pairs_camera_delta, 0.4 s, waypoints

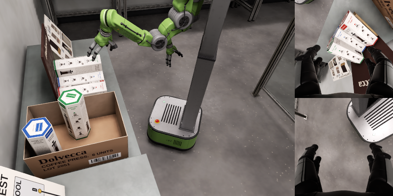R 243 -337 2010, 36 67 66, -74 63 -23, 126, tips 18 -74 147, 18 74 147, -18 74 147, -18 -74 147. L -267 -263 1285, -34 47 81, -63 53 -57, 121, tips 19 68 147, 18 -68 147, -18 -69 147, -18 69 147. Base. Camera 1821, 5 -70 -72

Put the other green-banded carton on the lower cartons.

R: position x=-1 y=+1 z=-3 rotation rx=+0.0 ry=-0.3 rz=-0.3 index index_x=+0 index_y=+0 index_z=+0 middle middle_x=+0 middle_y=+0 middle_z=+0 ring ring_x=+0 ring_y=+0 ring_z=+0 | L: position x=-2 y=+5 z=-2 rotation rx=+0.4 ry=+0.1 rz=-0.1 grip=-1 thumb thumb_x=+0 thumb_y=+1 thumb_z=+0 index index_x=+0 index_y=+0 index_z=+0 middle middle_x=+0 middle_y=+0 middle_z=+0 ring ring_x=+0 ring_y=-1 ring_z=+0 | base forward=+3 left=+81 turn_left=+0.0
